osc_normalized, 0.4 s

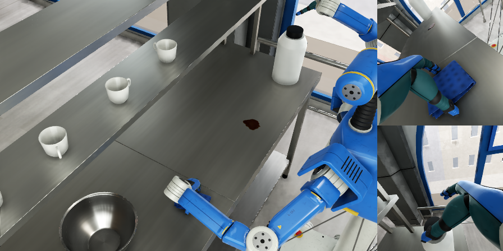R 416 -547 418, 71 -29 -65, -37 -93 0, 96, tips 15 -13 123, 21 106 124, 4 106 125. L 522 361 15, 0 -2 -100, -12 99 -2, 96, tips 15 12 123, 21 -105 124, 4 -106 125. Camera 116 1158 1286, 34 -63 -70, -88 -47 0

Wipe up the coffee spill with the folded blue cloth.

[0.000, 0.000, 0.000, 0.000, 0.000, 0.000, -1.00, 0.000, 0.000, 0.000, 0.000, 0.000, 0.000, 0.000, 0.000, 0.000, -0.001, -0.001, -0.019, 0.000, 0.000, 0.000, -1.00, 0.000, 0.000, 0.000, 0.000, 0.000, 0.000, 0.000, 0.000, 0.000]
